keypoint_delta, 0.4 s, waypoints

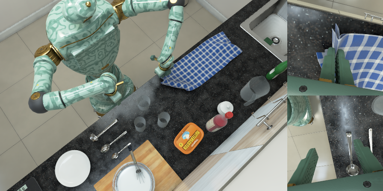R -161 1055 352, 2 100 -1, 69 -2 -72, 62. L 116 1210 560, 2 100 -1, 77 -1 64, 4. Camera 1280, -1 94 33, 100 1 0

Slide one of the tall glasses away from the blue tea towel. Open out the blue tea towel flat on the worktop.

R498498501503499504491503505 L482541487479502490486499496
